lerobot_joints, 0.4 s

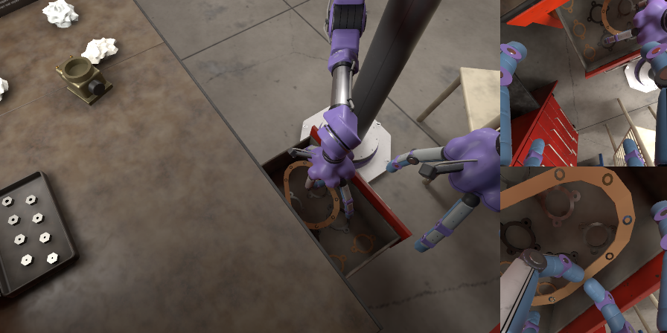R joints 19 -8 75 36 -118 -89, 585 -169 711, -2 7 -100, -65 76 7, 7, tips 0 -13 163, 121 0 174, 0 14 163, -121 0 174. L joints 67 -21 44 49 -146 140, 737 10 1061, 0 0 -100, -42 -91 0, 195, tips 0 110 179, 110 0 179, 0 -110 179, -110 0 179. Camera 1031 -294 1635, -43 -11 -89, -22 98 -2
{"right_j1.pos": 19.1, "right_j2.pos": -7.9, "right_j3.pos": 75.4, "right_j4.pos": 36.3, "right_j5.pos": -117.5, "right_j6.pos": -88.8, "right_grip.pos": 4, "right_thumb_x.pos": 0.0, "right_thumb_y.pos": -12.8, "right_thumb_z.pos": 163.2, "right_index_x.pos": 120.8, "right_index_y.pos": -0.1, "right_index_z.pos": 174.1, "right_middle_x.pos": 0.1, "right_middle_y.pos": 14.2, "right_middle_z.pos": 163.2, "right_ring_x.pos": -120.7, "right_ring_y.pos": -0.1, "right_ring_z.pos": 174.1, "left_j1.pos": 66.9, "left_j2.pos": -21.4, "left_j3.pos": 43.7, "left_j4.pos": 49.3, "left_j5.pos": -145.7, "left_j6.pos": 140.0, "left_grip.pos": 100, "left_thumb_x.pos": 0.0, "left_thumb_y.pos": 109.8, "left_thumb_z.pos": 178.8, "left_index_x.pos": 109.9, "left_index_y.pos": 0.0, "left_index_z.pos": 178.8, "left_middle_x.pos": 0.0, "left_middle_y.pos": -109.9, "left_middle_z.pos": 178.8, "left_ring_x.pos": -109.9, "left_ring_y.pos": 0.0, "left_ring_z.pos": 178.8}

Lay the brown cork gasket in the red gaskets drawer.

{"right_j1.pos": 27.5, "right_j2.pos": -7.5, "right_j3.pos": 50.5, "right_j4.pos": 22.2, "right_j5.pos": -94.1, "right_j6.pos": -98.2, "right_grip.pos": 0, "right_thumb_x.pos": 0.0, "right_thumb_y.pos": -8.5, "right_thumb_z.pos": 160.0, "right_index_x.pos": 120.8, "right_index_y.pos": -0.1, "right_index_z.pos": 174.1, "right_middle_x.pos": 0.1, "right_middle_y.pos": 9.9, "right_middle_z.pos": 160.9, "right_ring_x.pos": -120.8, "right_ring_y.pos": -0.1, "right_ring_z.pos": 174.1, "left_j1.pos": 66.9, "left_j2.pos": -21.3, "left_j3.pos": 43.7, "left_j4.pos": 49.5, "left_j5.pos": -145.8, "left_j6.pos": 140.1, "left_grip.pos": 100, "left_thumb_x.pos": 0.0, "left_thumb_y.pos": 109.8, "left_thumb_z.pos": 178.8, "left_index_x.pos": 109.9, "left_index_y.pos": 0.0, "left_index_z.pos": 178.8, "left_middle_x.pos": 0.0, "left_middle_y.pos": -109.9, "left_middle_z.pos": 178.8, "left_ring_x.pos": -109.9, "left_ring_y.pos": 0.0, "left_ring_z.pos": 178.8}
